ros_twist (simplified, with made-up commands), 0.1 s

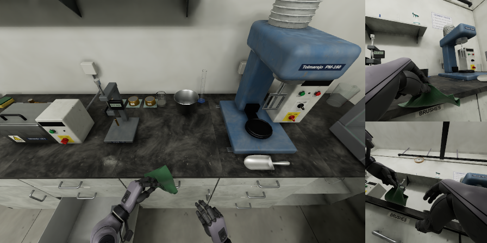R 396 -70 800, 79 57 -22, 26 0 96, 55, tips 15 12 124, 24 81 125, 5 82 125, -11 40 66, -27 38 59. L 464 114 885, 48 -70 -52, -74 -1 -67, 0, tips 13 -45 125, 21 -52 126, 5 -53 126, -12 -43 55, -28 -40 51. Base. Head 0 46. Camera 241 0 1505, 70 0 -72, 0 -100 0

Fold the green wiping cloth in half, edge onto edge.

right_twist: {linear: {x: 0.000, y: 0.000, z: 0.000}, angular: {x: 0.00, y: 0.00, z: 0.00}}
right_gripper: {position: 0.055}
right_thumb: {thumb_x: 0.000, thumb_y: 0.000, thumb_z: 0.000}
right_index: {index_x: 0.000, index_y: 0.000, index_z: 0.000}
right_middle: {middle_x: 0.000, middle_y: 0.000, middle_z: 0.000}
right_ring: {ring_x: 0.000, ring_y: 0.000, ring_z: 0.000}
right_little: {little_x: 0.000, little_y: 0.000, little_z: 0.000}
left_twist: {linear: {x: -0.035, y: -0.025, z: 0.012}, angular: {x: -0.04, y: 0.50, z: -0.04}}
left_gripper: {position: 0.000}
left_thumb: {thumb_x: 0.000, thumb_y: 0.000, thumb_z: 0.000}
left_index: {index_x: 0.000, index_y: 0.000, index_z: 0.000}
left_middle: {middle_x: 0.000, middle_y: 0.000, middle_z: 0.000}
left_ring: {ring_x: 0.000, ring_y: 0.000, ring_z: 0.000}
left_little: {little_x: 0.000, little_y: 0.000, little_z: 0.000}
cmd_vel: {linear: {x: 0.000, y: 0.000}, angular: {z: 0.00}}
head: {pan: 0.00, tilt: 0.00}
